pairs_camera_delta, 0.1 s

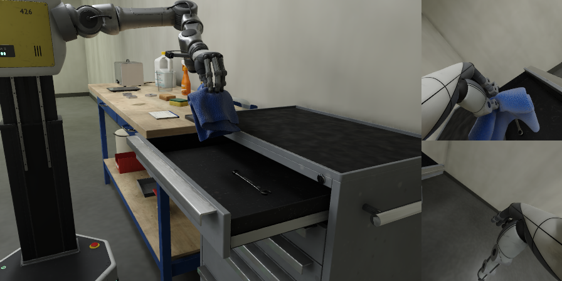R -682 -213 742, -1 96 27, 44 25 -86, 104, tips 9 -10 133, 25 112 135, 7 113 135, -11 113 131. L 4 -150 966, 21 96 -16, -39 24 89, 5, tips 17 -39 134, 26 -60 137, 7 -61 138, -12 -53 133. Camera 361, 0 -96 -27

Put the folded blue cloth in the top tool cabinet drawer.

R: position x=+0 y=+0 z=+0 rotation rx=+0.0 ry=+0.0 rz=-0.1 | L: position x=-29 y=+36 z=-14 rotation rx=-0.6 ry=+0.1 rz=-0.3 grip=-5 thumb thumb_x=+6 thumb_y=-46 thumb_z=-25 index index_x=-7 index_y=+30 index_z=-15 middle middle_x=-2 middle_y=+20 middle_z=-10 ring ring_x=+0 ring_y=+2 ring_z=-2
